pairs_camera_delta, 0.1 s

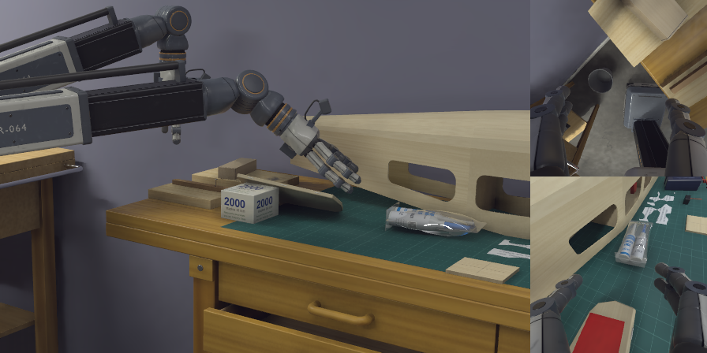R 158 -5 1643, 78 62 5, -13 23 -96, 100, tips 0 -60 145, 12 58 147, -12 58 147. L -204 -99 1959, -2 98 21, 20 21 -96, 126, tips 0 75 145, 12 -74 147, -12 -74 147. Camera 428, 2 -98 -21

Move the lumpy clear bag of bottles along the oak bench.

R: position x=+21 y=+15 z=-19 rotation rx=-0.3 ry=+6.1 rz=-1.0 grip=-1 thumb thumb_x=+0 thumb_y=+0 thumb_z=+0 index index_x=+0 index_y=+0 index_z=+0 middle middle_x=+0 middle_y=+0 middle_z=+0 | L: position x=+0 y=+0 z=+0
